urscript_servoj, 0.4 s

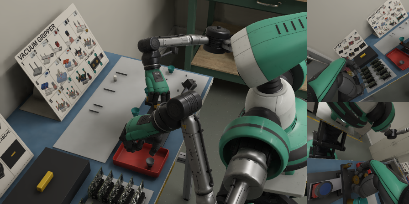R joints 90 33 -67 96 117 -90 -77, 439 -17 108, 11 13 -99, -76 65 0, 28, tips 17 26 124, 24 69 125, 6 69 125, -10 40 62, -21 39 56. L joints 14 88 60 115 100 -115 25, 321 400 349, 0 0 -100, -100 0 0, 34, tips 15 -23 124, 24 -71 125, 7 -71 125, -10 -40 66, -21 -39 60. Torso joints 189. Base. Camera 28 1088 1169, 27 -70 -66, -93 -36 0
servoj([1.5725, 0.5734, -1.1765, 1.6702, 2.0362, -1.5689, -1.3501]) # right
rq_move(182) # right
set_thumb([0.017, 0.026, 0.124]) # right
set_index([0.024, 0.069, 0.125]) # right
set_middle([0.006, 0.069, 0.125]) # right
set_ring([-0.010, 0.040, 0.062]) # right
set_little([-0.021, 0.039, 0.056]) # right
servoj([0.2512, 1.5288, 1.0534, 2.0026, 1.7439, -2.0056, 0.4378]) # left
rq_move(166) # left
set_thumb([0.015, -0.023, 0.124]) # left
set_index([0.024, -0.071, 0.125]) # left
set_middle([0.007, -0.071, 0.125]) # left
set_ring([-0.010, -0.040, 0.066]) # left
set_little([-0.021, -0.039, 0.060]) # left
set_torso([0.189])
set_base([0.000, 0.000, 0.0000])

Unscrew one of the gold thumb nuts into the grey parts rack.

servoj([1.5965, 0.7783, -1.2236, 1.9979, 1.7498, -1.1945, -0.5874]) # right
rq_move(176) # right
set_thumb([0.016, 0.025, 0.124]) # right
set_ring([-0.010, 0.040, 0.065]) # right
set_little([-0.022, 0.039, 0.059]) # right
servoj([0.2510, 1.5274, 1.0532, 2.0008, 1.7424, -2.0058, 0.4354]) # left
set_thumb([0.015, -0.022, 0.124]) # left
set_index([0.024, -0.071, 0.126]) # left
set_ring([-0.011, -0.040, 0.066]) # left
set_base([0.000, 0.000, -0.0003])
